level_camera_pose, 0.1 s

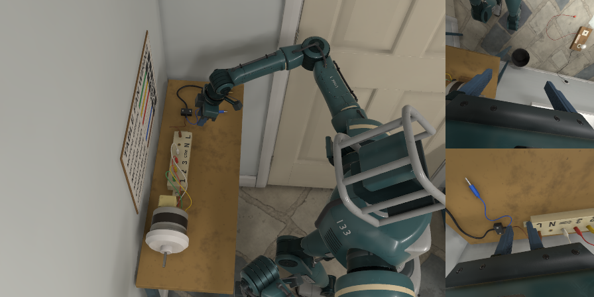R -49 1328 964, -31 95 3, 2 4 -100, 29. L 89 1144 302, 0 100 0, -6 0 -100, 110. Base. Camera 1405, 2 84 54, 100 -2 0
R488832491469595503502504400029 L522786326500600500494500400110 B500500500

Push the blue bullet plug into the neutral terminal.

R490832495484599503504503400029
